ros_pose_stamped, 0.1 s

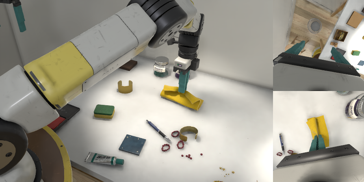R 748 -292 816, -2 0 -100, 100 -9 -2, 4. L 539 350 1023, 0 0 -100, 17 -99 0, 110. Camera -65 -533 1402, 71 39 -58, 48 -88 0
right_pose: {position: {x: 0.7480, y: -0.2922, z: 0.8160}, orientation: {x: -0.739, y: -0.673, z: 0.006, w: 0.008}}
right_gripper: {position: 0.0041}
left_pose: {position: {x: 0.5394, y: 0.3505, z: 1.0234}, orientation: {x: 0.996, y: 0.084, z: -0.001, w: 0.002}}
left_gripper: {position: 0.1100}

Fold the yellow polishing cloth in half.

right_pose: {position: {x: 0.7524, y: -0.2917, z: 0.8111}, orientation: {x: -0.739, y: -0.673, z: 0.011, w: 0.010}}
right_gripper: {position: 0.0000}
left_pose: {position: {x: 0.5395, y: 0.3506, z: 1.0232}, orientation: {x: 0.996, y: 0.084, z: -0.002, w: 0.002}}
